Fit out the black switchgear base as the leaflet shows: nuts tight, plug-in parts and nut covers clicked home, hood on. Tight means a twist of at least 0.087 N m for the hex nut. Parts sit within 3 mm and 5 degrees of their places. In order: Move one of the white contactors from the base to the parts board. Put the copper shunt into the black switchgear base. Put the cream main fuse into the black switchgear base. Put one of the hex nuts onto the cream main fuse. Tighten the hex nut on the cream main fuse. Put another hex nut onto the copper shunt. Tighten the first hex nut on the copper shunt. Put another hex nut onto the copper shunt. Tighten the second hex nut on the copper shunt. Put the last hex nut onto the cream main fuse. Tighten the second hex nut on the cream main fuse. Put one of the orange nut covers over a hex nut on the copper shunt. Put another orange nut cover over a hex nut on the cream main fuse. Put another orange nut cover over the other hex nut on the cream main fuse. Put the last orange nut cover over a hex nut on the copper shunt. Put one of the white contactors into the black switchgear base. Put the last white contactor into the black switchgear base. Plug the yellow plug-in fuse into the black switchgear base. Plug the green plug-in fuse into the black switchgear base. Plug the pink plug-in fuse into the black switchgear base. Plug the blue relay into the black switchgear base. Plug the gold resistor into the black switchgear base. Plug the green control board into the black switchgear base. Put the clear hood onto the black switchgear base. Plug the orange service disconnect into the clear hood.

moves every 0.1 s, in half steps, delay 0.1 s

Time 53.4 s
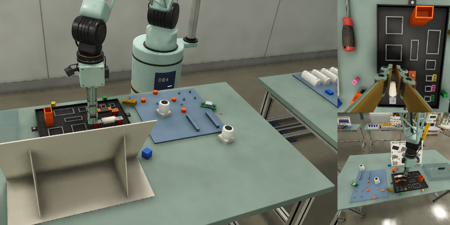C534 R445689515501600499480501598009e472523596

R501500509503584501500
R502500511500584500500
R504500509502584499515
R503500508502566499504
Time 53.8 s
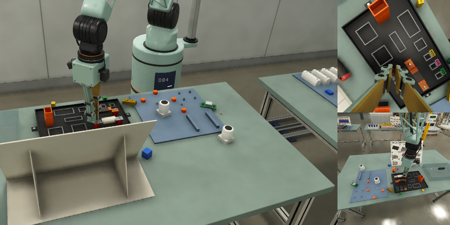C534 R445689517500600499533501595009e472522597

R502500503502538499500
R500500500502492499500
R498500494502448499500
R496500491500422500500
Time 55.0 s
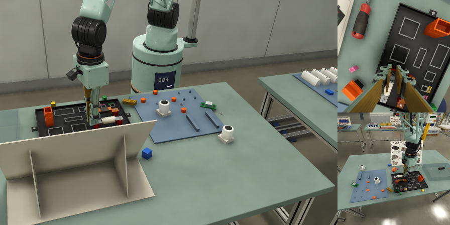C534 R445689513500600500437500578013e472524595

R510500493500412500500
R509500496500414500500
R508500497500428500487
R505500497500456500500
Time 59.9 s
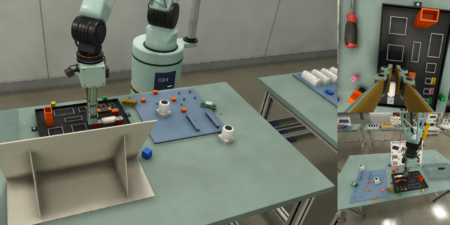C534 R445689515500600499472501596009e472523596

R502500511502584499500
R504500509502584499500
R504500509503584501515
R505500507502566499504
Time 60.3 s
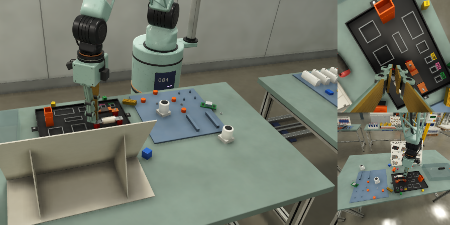C534 R445689517500600499525501597009e472522597

R502500503502536499500
R500502500502492499500
R498500494502450499500
R496500491502424499500
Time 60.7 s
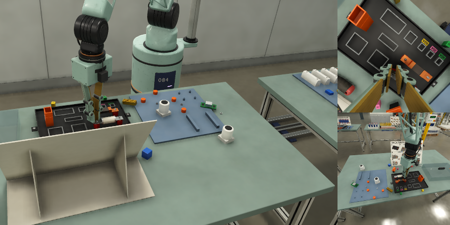C534 R445689518500600500557500582013e473522597

R495500489500414500500
R498502489500414500500
R500500490500414500500
R502500489500414500500
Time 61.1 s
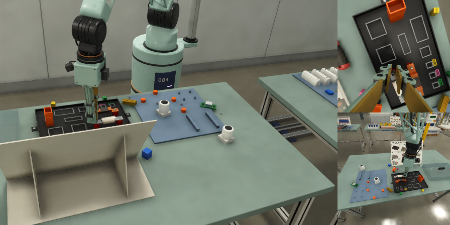C534 R445689516500600500503500600013e472523596

R503500491500414500500
R506500491500414500500
R506500491499412498500
R507500493499412498500
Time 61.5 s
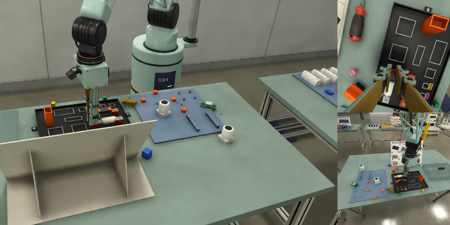C534 R445689514500600501444500583013e472524595

R508500494498412501500
R511500495498412501500
R509500496500426500487
R505500497500456500500
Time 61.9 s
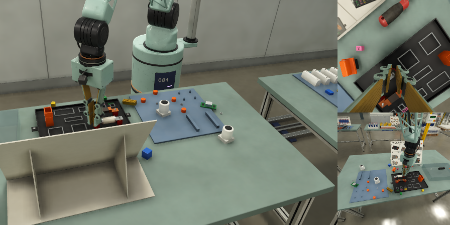C534 R447689512500600500406500533013e473524594

R500500500500498500500
R494500502500546500500
R491500504500578500500
R490500507500588500500
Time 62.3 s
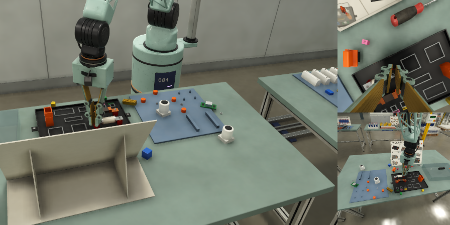C534 R448689512500600500402500520009e473524594

R491500508500588500500
R491500508500588500500
R494500509503588501500
R495500511503588501500
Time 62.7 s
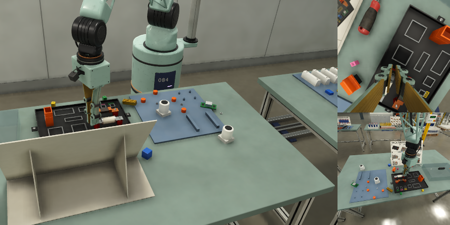C534 R445689513501600499439501579009e472523595

R498500511503588501500
R500500510502586499500
R500500510502584499500
R502500511502584499500
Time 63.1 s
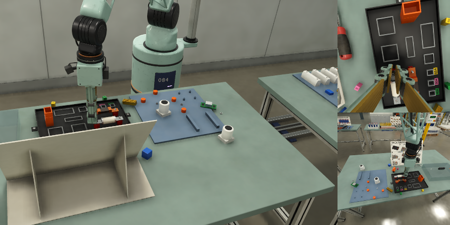C534 R445689515500600499497501600009e472523597

R504500509503584501500
R506500508503576501514
R503500505502548499504
R501500502501522497500
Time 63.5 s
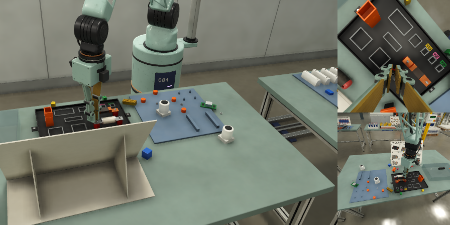C534 R445689518499600500553501585009e473522597

hold
hold
hold
hold
